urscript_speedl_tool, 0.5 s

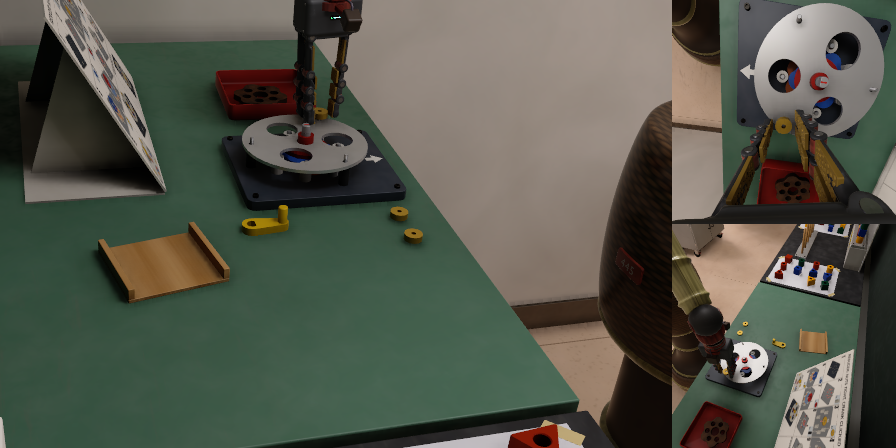R 29 615 1397, 0 100 0, -89 0 -45, 34. Camera 693, 4 51 86, 100 -9 0

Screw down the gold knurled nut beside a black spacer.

speedl(in_tool([-0.001, 0.000, 0.000, 0.00, 0.00, -2.06]), a=5)
rq_move(189)
